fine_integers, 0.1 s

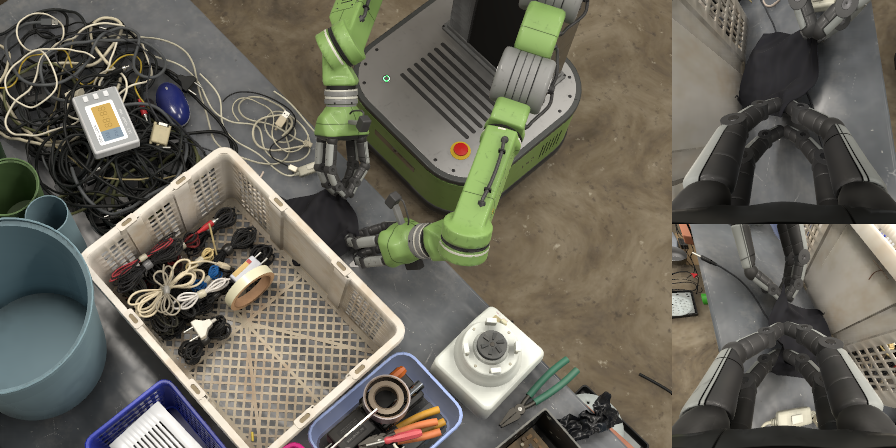R 565 184 53, 53 63 -57, 85 -34 41, 0, tips 18 -5 147, 18 5 148, -18 5 148, -18 -8 150. L 609 281 33, 33 -62 -72, -91 0 -41, 0, tips 18 4 148, 18 -8 148, -18 -5 148, -18 5 148. Camera 1145 805 1795, -28 -30 -91, -75 66 1
56522,18392,5340,-20290,-16912,-13667,0,1828,-504,14726,1842,497,14840,-1842,451,14804,-1842,-759,14969,60854,28134,3300,18084,-20880,10929,0,1817,421,14770,1842,-838,14833,-1842,-483,14775,-1842,532,14761

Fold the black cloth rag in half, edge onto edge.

56849,18220,5561,-20313,-16549,-13644,0,1828,1138,13865,1842,-2078,13420,-1842,-1985,13461,-1842,2059,13423,60973,28002,3401,18338,-20358,10924,0,1848,-1380,13907,1842,1709,13517,-1842,1810,13466,-1842,-1777,13454
